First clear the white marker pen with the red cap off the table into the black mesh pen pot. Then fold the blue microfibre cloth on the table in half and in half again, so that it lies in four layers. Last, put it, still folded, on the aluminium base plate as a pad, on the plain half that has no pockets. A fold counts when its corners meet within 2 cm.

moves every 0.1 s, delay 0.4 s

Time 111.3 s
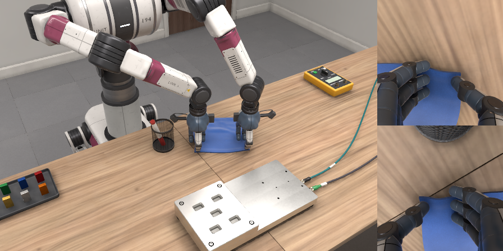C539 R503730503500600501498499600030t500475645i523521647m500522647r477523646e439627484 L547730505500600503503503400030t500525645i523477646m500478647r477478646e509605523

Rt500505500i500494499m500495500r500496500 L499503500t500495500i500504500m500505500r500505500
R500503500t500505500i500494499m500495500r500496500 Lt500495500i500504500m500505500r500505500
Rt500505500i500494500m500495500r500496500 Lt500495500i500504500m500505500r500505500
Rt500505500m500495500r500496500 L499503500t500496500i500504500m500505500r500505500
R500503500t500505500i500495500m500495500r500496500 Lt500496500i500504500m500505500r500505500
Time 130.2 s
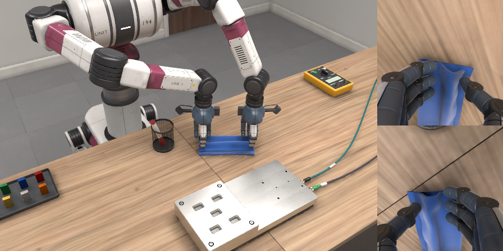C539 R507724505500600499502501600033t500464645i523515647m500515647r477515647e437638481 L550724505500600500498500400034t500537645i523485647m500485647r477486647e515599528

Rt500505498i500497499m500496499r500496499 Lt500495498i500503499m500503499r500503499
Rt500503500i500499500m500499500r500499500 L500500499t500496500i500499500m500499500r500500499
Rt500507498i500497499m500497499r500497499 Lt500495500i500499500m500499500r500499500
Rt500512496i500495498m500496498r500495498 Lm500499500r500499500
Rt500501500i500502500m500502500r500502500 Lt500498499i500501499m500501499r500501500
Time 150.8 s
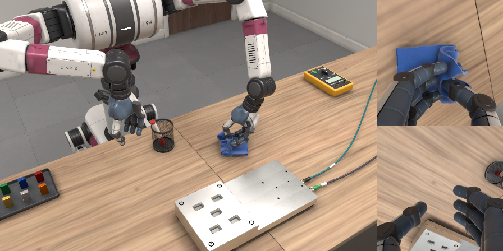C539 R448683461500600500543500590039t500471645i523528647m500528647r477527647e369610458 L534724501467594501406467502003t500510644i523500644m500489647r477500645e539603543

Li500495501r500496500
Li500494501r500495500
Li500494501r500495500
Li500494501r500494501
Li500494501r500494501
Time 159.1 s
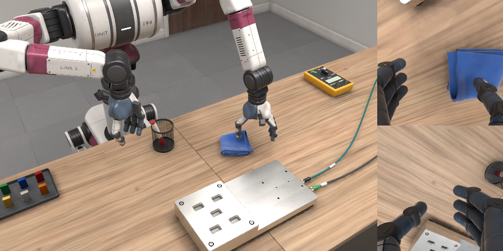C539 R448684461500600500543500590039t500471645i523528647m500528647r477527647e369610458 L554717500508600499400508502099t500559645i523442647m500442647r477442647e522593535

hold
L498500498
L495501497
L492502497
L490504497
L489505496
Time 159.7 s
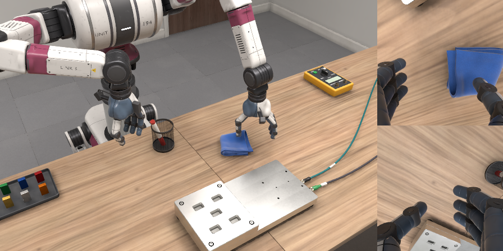C539 R448683461500600500543500590039t500471645i523528647m500528647r477527647e369610458 L554715500508600500400508502099t500559645i523442647m500442647r477442647e522591536

L489506496
L490506496
L491507496
L491508496
L492509496
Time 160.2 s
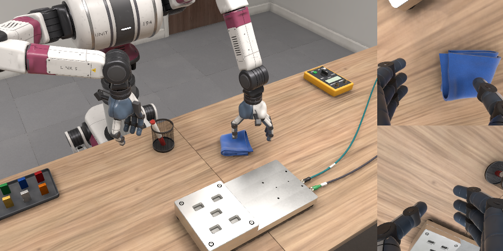C539 R448683461500600500543500590039t500471645i523528647m500528647r477527647e369610458 L550717498508600500400508502099t500559645i523442647m500442647r477442647e519592534

L493509497
L494509498
L496507498
L497505498
hold
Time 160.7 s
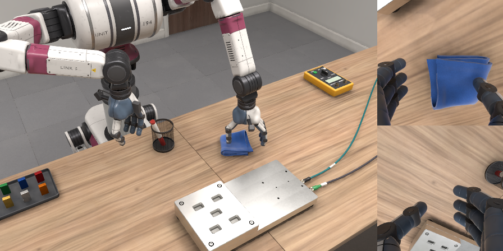C539 R448683461500600500543500590039t500471645i523528647m500528647r477527647e369610458 L545721496508600500400508502099t500559645i523442647m500442647r477442647e516595531

hold
hold
L501502500
L501503500
L500503500
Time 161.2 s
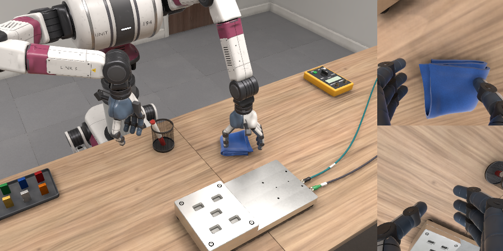C539 R448683461500600500543500590039t500471645i523528647m500528647r477527647e369610458 L543724496508600500400508502099t500559645i523442647m500442647r477442647e515597529

L499502500
L498501500
L497501500
L497501500
L497500500
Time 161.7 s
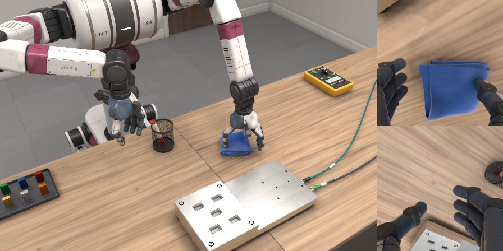C539 R448684461500600500543500590039t500471645i523528647m500528647r477527647e369610458 L543725495508600500400508502099t500559645i523442647m500442647r477442647e516598529

L497500500
L498500500
hold
hold
L500496501t500495500i500503500m500503500r500503500
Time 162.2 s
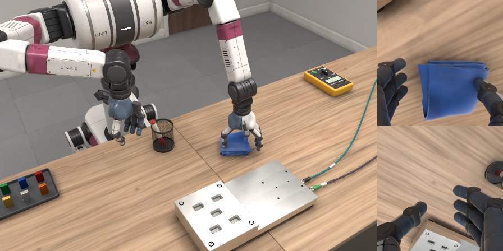C539 R448683461500600500543500590039t500471645i523528647m500528647r477527647e369610458 L542725495508600500400508502099t500559645i523442647m500442647r477442647e515598528

L500492501t500487500i500511500m500511500r500511500
L500488500r500511500
L500487500500501500500i500511500m500511500r500511500e501490506
Re501500500 L499489500500506500500i500511500m500511500r500511500
L500491501500512500500t500497500i500511500m500511500r500511500
L500495503501516501500t500495500i500505500m500505500r500505500
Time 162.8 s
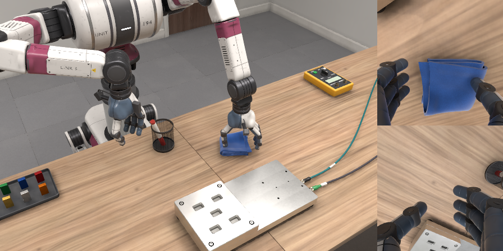C539 R448683461500600500543500590039t500471645i523528647m500528647r477527647e369610458 L541723496508600500400508502087t500553645i523448647m500448647r477448647e514597529

L500492501501517501500t500493500i500505500m500505500r500505500
L498493505501518501500t500496500i500500499m500501500r500501500
L499494505500518501500t500499499i500504499m500504499r500504499
L499496504500518501500t500498500i500501500m500501500r500501500
L498496504500518501500t500496499i500502500m500502500r500502500
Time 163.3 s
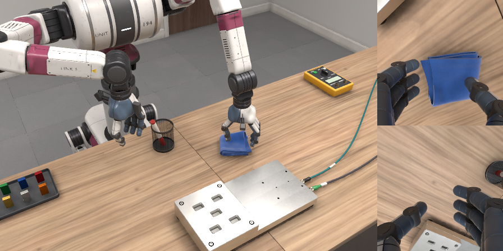C539 R448684460500600500543500590039t500471645i523528647m500528647r477527647e369610457 L541718496507600499402507520067t500545645i523461647m500461647r477461647e516592532

L498496505501518501500t500489499i500505500m500505500r500505500
L498498505501518501500t500498500i500501500m500501500r500501500
L499499504501517501500t500499500i500499500m500499500r500499500
L499499503500517501500
L499499503500518501500
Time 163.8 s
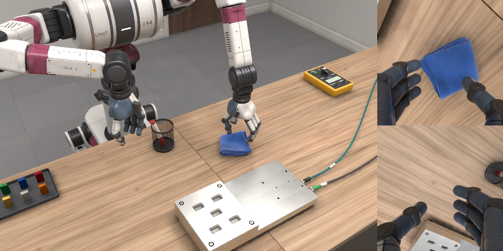C539 R448683461500600500543500590039t500471645i523528647m500528647r477527647e369610458 L540715498505600497414506551059t500541645i523464646m500464647r477464647e520589536

L499499503501518500500
L499499502501517500500
L499499502501517500500
L499500502501518501500
L499500502501518501500
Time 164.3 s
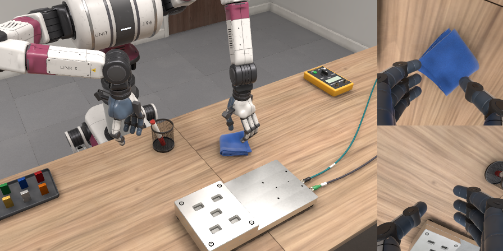C539 R448683461500600500543500590039t500471645i523528647m500528647r477527647e369610458 L540714500502600497435504576056t500538645i523464646m500464647r477464647e525588540

L499500502501518500500
L499499502501518500500
L499499501500517501500
L500500501500517501500
L500501502501516500500
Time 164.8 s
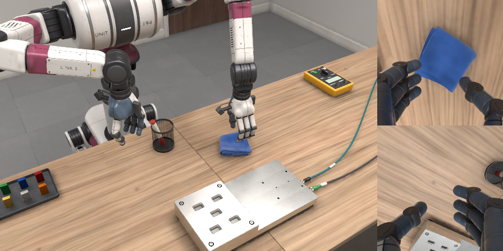C539 R448683461500600500543500590039t500471645i523528647m500528647r477527647e369610458 L539714501501600498463502593056t500538645i523464646m500464647r477464647e528588543

L499500501501514500500
L499500501500510500500
L500500501500507500500
L500500500
Le504502502
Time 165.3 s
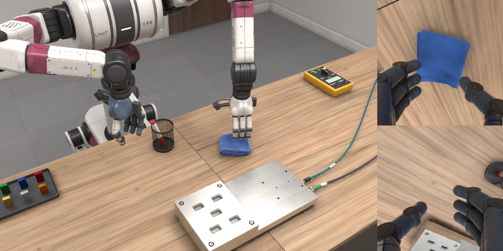C539 R448684461500600500543500590039t500471645i523528647m500528647r477527647e369610458 L539714502500600499493501600056t500538645i523464646m500464647r477464647e532589545

L499500500500500500500
L500500500
hold
R500499499
R500498500e500503499 L500499500
